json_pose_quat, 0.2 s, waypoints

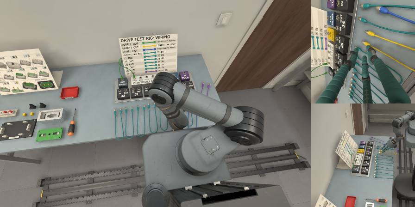R 399 -2 64, 62 -7 -78, -48 -82 -31, 31. Base. Head -8 62. Camera 3 158 903, 46 -6 -88, -14 -99 0
{"arm": {"position": [0.399, -0.002, 0.064], "rotation": [0.065, -0.897, 0.292, -0.326], "gripper": 0.031}, "base": [0.000, 0.000, 0.000], "head": [-0.141, 1.082]}

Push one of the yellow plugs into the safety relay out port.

{"arm": {"position": [0.399, 0.000, 0.064], "rotation": [0.066, -0.896, 0.297, -0.323]}, "base": [0.000, -0.018, 0.000], "head": [-0.158, 1.079]}
